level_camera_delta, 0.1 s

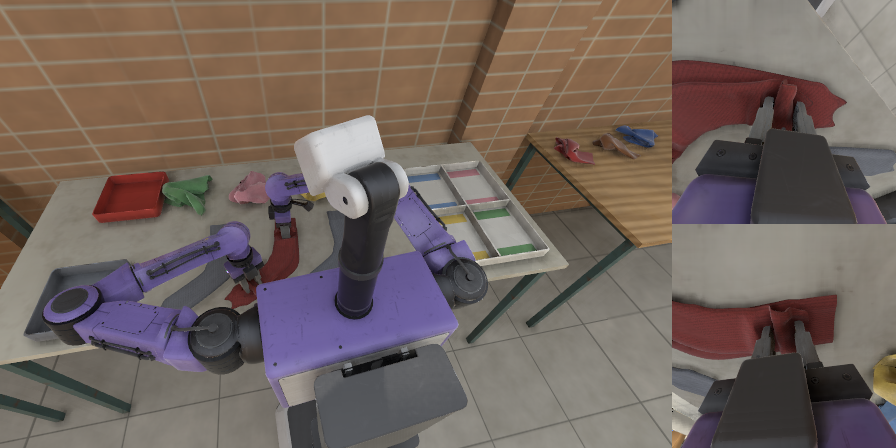R -151 849 691, 0 100 0, -13 0 99, 31. L -232 848 477, 7 99 -8, -75 0 -67, 31. Base. Camera 1667, 2 76 65, 100 -3 0

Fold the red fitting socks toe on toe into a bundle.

R499500509500500500512 L494501495500500500512 B500500500
